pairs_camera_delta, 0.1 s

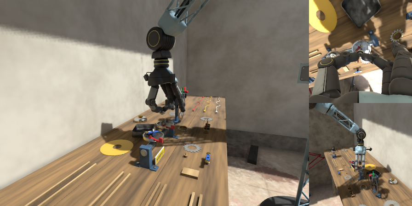R 34 33 631, 4 98 21, 75 -17 64, 4, tips 0 -16 158, 30 94 177, 0 12 160, -30 94 176. Camera 303, -3 -98 -21

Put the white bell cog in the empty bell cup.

position x=-3 y=+3 z=+6 rotation rx=+0.2 ry=+0.3 rz=+0.7 grip=-4 thumb thumb_x=+0 thumb_y=+5 thumb_z=-3 index index_x=+0 index_y=+1 index_z=-1 middle middle_x=+0 middle_y=-7 middle_z=-4 ring ring_x=+0 ring_y=+0 ring_z=+0
